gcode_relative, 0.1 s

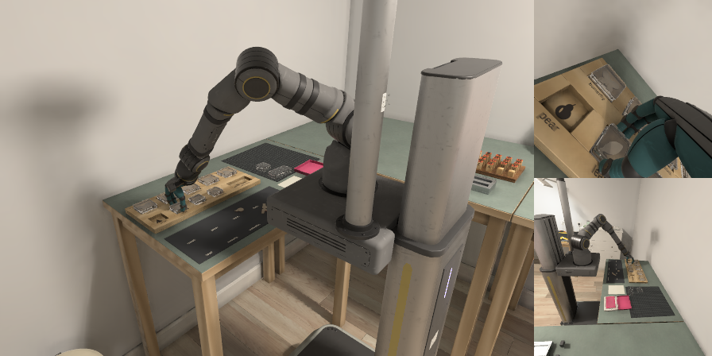R 500 235 29, 2 -3 -100, 100 -1 2, 38, tips 13 13 104, 18 63 105, 4 64 105. Base. Camera -368 748 584, 62 -65 -44, -73 -68 -2

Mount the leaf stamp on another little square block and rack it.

G91 G1 X0.0 Y0.0 Z0.0 A0.0 B0.0 C0.0 S36.7
M100 (thumb) 0.0 -3.5 0.0
M100 (index) 0.0 2.6 0.0
M100 (middle) 0.0 1.6 0.0
